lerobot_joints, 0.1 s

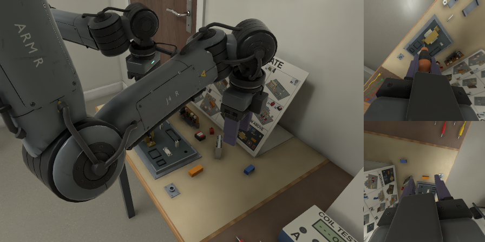R joints -1 13 -15 106 48 -107 40, 398 -270 233, 0 0 -100, -94 -33 0, 52. L joints 10 8 -64 101 59 -105 131, 310 3 213, -1 0 -100, 82 57 -1, 28. Torso joints 744. Base. Camera 47 -577 630, 43 65 -63, 84 -55 0
{"right_j1.pos": -1.2, "right_j2.pos": 13.2, "right_j3.pos": -15.4, "right_j4.pos": 106.1, "right_j5.pos": 47.9, "right_j6.pos": -106.9, "right_j7.pos": 40.2, "right_grip.pos": 55, "left_j1.pos": 10.1, "left_j2.pos": 8.2, "left_j3.pos": -64.2, "left_j4.pos": 100.6, "left_j5.pos": 58.6, "left_j6.pos": -105.3, "left_j7.pos": 131.1, "left_grip.pos": 30, "t1.pos": 744.4, "forward.pos": 0.0, "left.pos": 0.0, "turn_left.pos": 0.0}

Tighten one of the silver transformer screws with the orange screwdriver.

{"right_j1.pos": -1.2, "right_j2.pos": 13.1, "right_j3.pos": -15.3, "right_j4.pos": 106.0, "right_j5.pos": 47.9, "right_j6.pos": -106.8, "right_j7.pos": 40.1, "right_grip.pos": 55, "left_j1.pos": 10.1, "left_j2.pos": 8.1, "left_j3.pos": -64.2, "left_j4.pos": 100.6, "left_j5.pos": 58.5, "left_j6.pos": -105.4, "left_j7.pos": 131.0, "left_grip.pos": 0, "t1.pos": 744.4, "forward.pos": 0.0, "left.pos": 0.0, "turn_left.pos": 0.0}
